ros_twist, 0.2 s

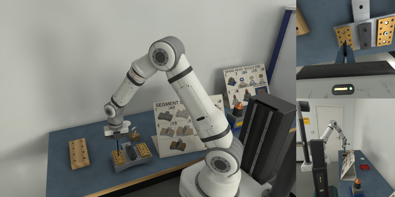R 317 -406 121, 1 0 -100, -97 23 -1, 5. Base. Camera 543 343 806, -41 -78 -47, -88 47 0

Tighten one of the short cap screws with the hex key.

twist: {linear: {x: 0.000, y: 0.000, z: -0.011}, angular: {x: -0.04, y: 0.02, z: 0.01}}
gripper: {position: 0.000}
cmd_vel: {linear: {x: 0.000, y: 0.000}, angular: {z: 0.00}}
